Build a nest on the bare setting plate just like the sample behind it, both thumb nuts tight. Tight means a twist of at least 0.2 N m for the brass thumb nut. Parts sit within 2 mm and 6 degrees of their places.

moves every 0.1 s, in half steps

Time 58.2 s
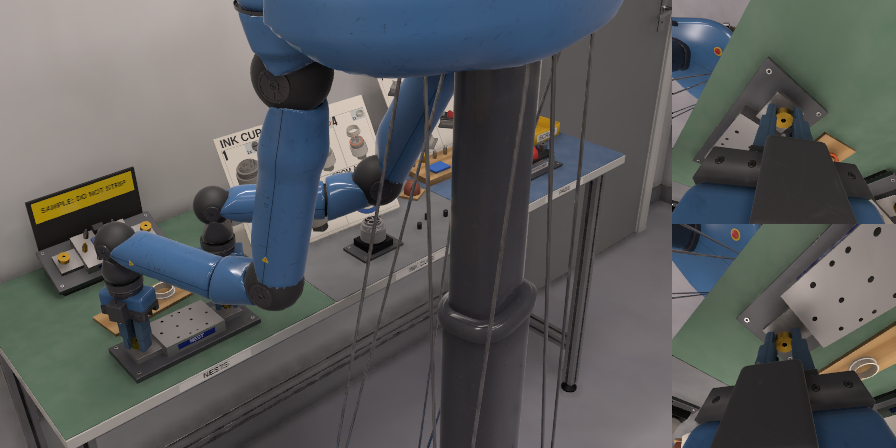C530 R436737578500600500401500484023e515673586 L397737547500600500406500535023e469680514

R500500500500610500500 L500500500500610500500
R500500500500608500500 L501500501500608500500
R500500500500608500500 L501500501499608501500
R500500500500610500500 L500500500499610501500
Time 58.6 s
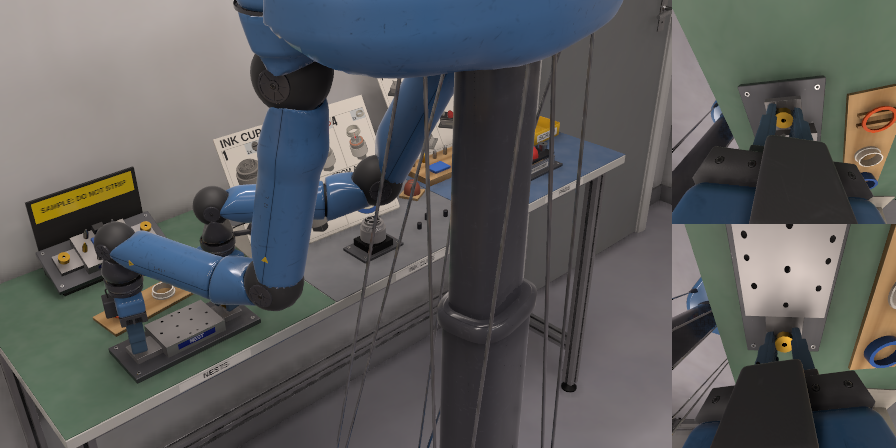C530 R436737578500600500429500570023e515673586 L397737547500600500473500596023e469680514

R500500500500610500500 L500498500500610500500
R500500500500608500500 L500498500500610500500
R500500500500608500500 L500498500499610501500
R500500500500610500500 L500498500499608501500
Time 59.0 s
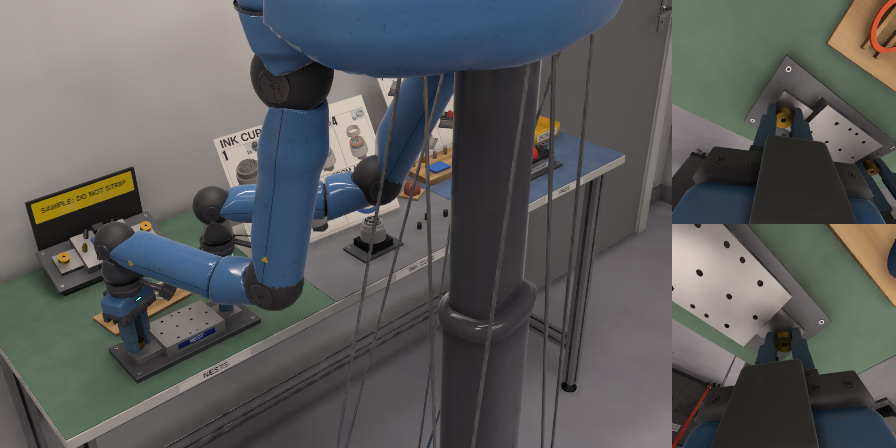C530 R436737578500600500494500600023e515673586 L397737547500600500545500590023e469680514

R500500500499610501500 L500498500500608500500
R500500500499608501500 L500498500500610500500
R500498500500610500500 L500498500499610501500
R500498500500610500500 L500498500499608501500
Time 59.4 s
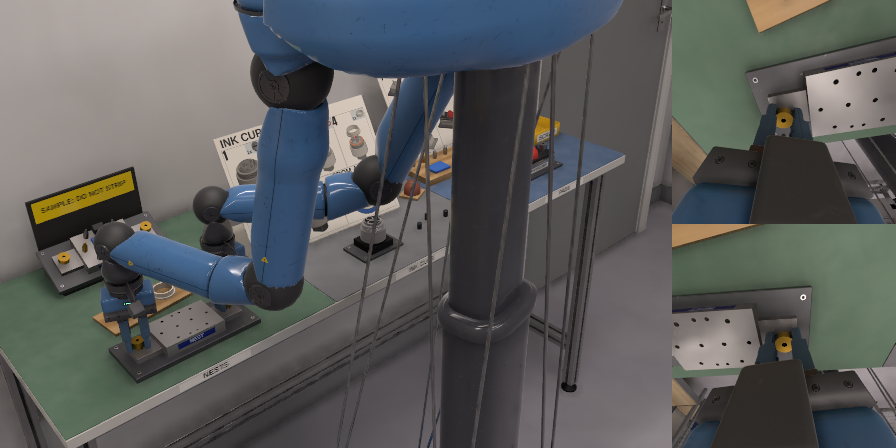C530 R436737578500600500577500563023e515673586 L397737547500600500599500517023e469680514

R500498500500610500500 L500498500500610500500
R500498500500610500500 L500498500500610500500
R500498500500608500500 L500498500500610503500
R500498500500608500500 L500498500500610500500
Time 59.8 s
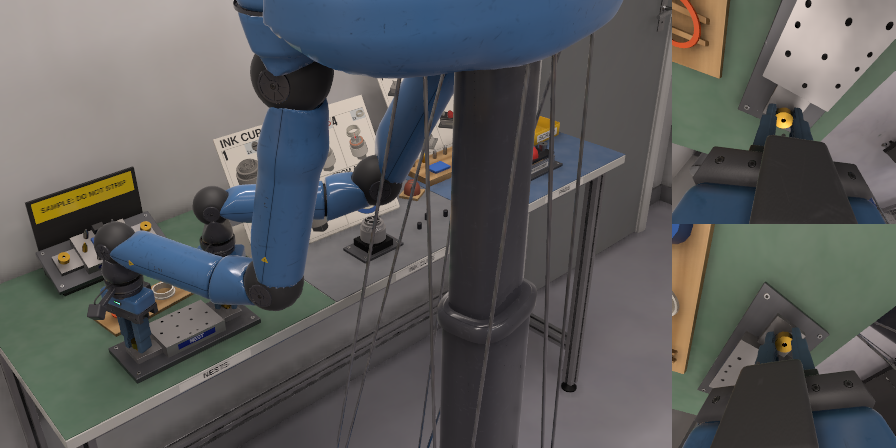C530 R436737578500600500600500495023e515673586 L397737547500600500585500447023e469680514

R500498500500610500500 L500498500500608500500
R500498500500604500500 L500498500501602501500
R500498500500570500500 L500498500500570500500
R500498500500534500510 L500498500500534500510
